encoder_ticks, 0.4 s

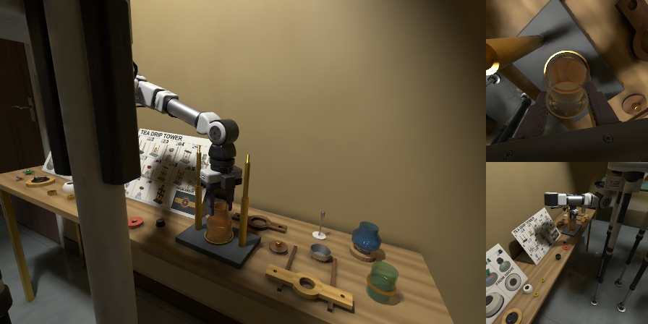R joints -38 98 105 143 97 75 22, 486 -151 116, 0 0 -100, 79 -61 0, 49. Torso joints 659. Base. Camera -72 -369 432, 92 26 -28, 29 -96 6
1621,3162,3244,3676,3155,2899,2302,49,659,0,0,2048

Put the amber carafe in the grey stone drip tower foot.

1622,3160,3250,3675,3162,2897,2300,36,659,0,0,2048
